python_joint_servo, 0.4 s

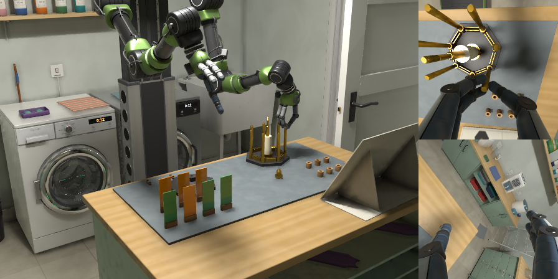R joints 2 51 73 15 -107 23, 845 -224 1294, 80 -4 -59, 53 -41 74, 126, tips 0 -75 146, 12 74 147, -12 74 147. L joints 11 7 104 -34 -99 -114, 491 352 1015, -2 -9 -100, 7 99 -9, 1, tips 0 8 145, 12 -11 147, -12 -9 147. Torso joints 787. Base. Camera 1845 -883 1573, -80 50 -32, 54 84 -2
right.servo_j([0.040, 0.884, 1.281, 0.263, -1.872, 0.401])
right.gripper.move(0.126)
right.move_thumb(0.000, -0.075, 0.146)
right.move_index(0.012, 0.074, 0.147)
right.move_middle(-0.012, 0.074, 0.147)
left.servo_j([0.195, 0.116, 1.813, -0.597, -1.726, -1.996])
left.gripper.move(0.001)
left.move_thumb(0.000, 0.008, 0.145)
left.move_index(0.012, -0.011, 0.147)
left.move_middle(-0.012, -0.009, 0.147)
torso.move(0.787)
base.move(0.000, 0.000, 0.000)

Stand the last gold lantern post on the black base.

right.servo_j([0.039, 0.884, 1.281, 0.261, -1.872, 0.401])
left.servo_j([0.194, 0.110, 1.789, -0.594, -1.702, -1.979])
left.gripper.move(0.000)
left.move_thumb(0.000, 0.005, 0.144)
left.move_index(0.012, -0.010, 0.147)
left.move_middle(-0.012, -0.005, 0.145)
